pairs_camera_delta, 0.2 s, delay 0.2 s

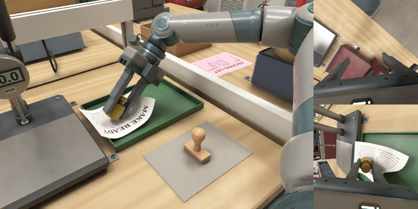R -114 19 636, -55 84 7, 59 33 74, 40. L -459 127 134, 4 82 57, -17 57 -81, 128. Camera 409, -3 -82 -57

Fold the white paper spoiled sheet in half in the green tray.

R: position x=+24 y=-11 z=+13 rotation rx=+0.0 ry=+0.1 rz=+0.0 grip=-15 | L: position x=+0 y=+0 z=+0
